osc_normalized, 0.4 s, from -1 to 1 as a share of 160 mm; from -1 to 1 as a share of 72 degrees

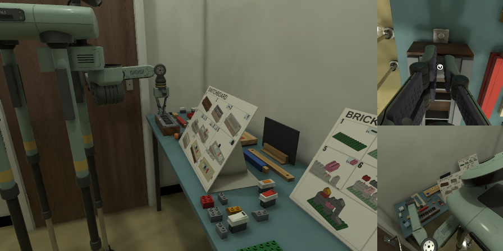R 511 321 827, 0 0 -100, 100 4 0, 8. Base. Camera 255 -994 1184, 29 90 -32, 95 -31 -1

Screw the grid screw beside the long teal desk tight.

[0.003, -0.005, -0.003, -0.001, -0.001, -0.052, 1.00, 0.000, 0.000, 0.000]
